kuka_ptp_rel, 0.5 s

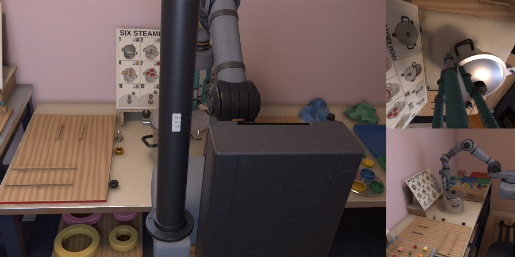R joints -3 -1 44 85 -17 60 30, 647 30 180, 1 -1 -100, -68 -74 0, 43. Torso joints 811. Base. Camera -600 219 864, 83 -12 -54, -11 -99 7

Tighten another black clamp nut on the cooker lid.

PTP_REL {A1 4.17, A2 -5.31, A3 0.10, A4 -0.35, A5 0.51, A6 0.52, A7 -32.84}
